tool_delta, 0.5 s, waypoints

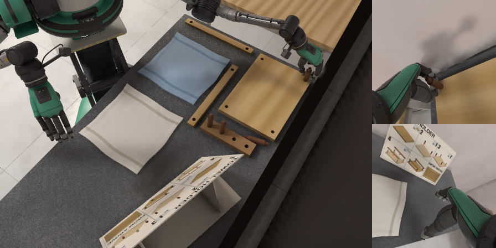R -367 864 528, 0 100 0, 46 0 -89, 96, tips 15 -12 123, 21 106 124, 4 106 125, -13 107 122, -28 104 102. L 459 1027 833, 8 100 -1, -92 8 39, 10, tips 13 -36 123, 24 -65 126, 7 -56 124, -10 -41 61, -22 -40 55. Base. Camera 1077, 0 86 51, 100 0 0

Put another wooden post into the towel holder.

R500500500 L502499491500500500509t500506500i500494500m500492500r500500501l500501501 B500500500
